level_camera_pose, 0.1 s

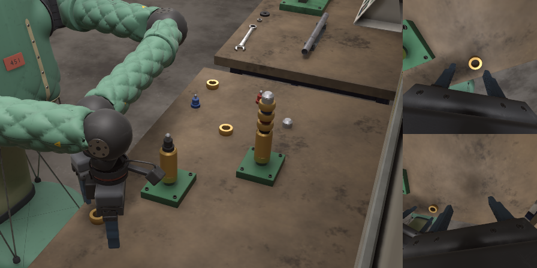R -152 742 768, 0 100 0, 7 0 -100, 82. L -215 837 971, 0 100 0, -83 0 -56, 64. Camera 914, 1 57 82, 100 -2 0
R462686442500600500507500400082 L446709493500600500417500444064

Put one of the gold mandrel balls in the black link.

R462685442500600500507500400082 L443716491500600500417500445064
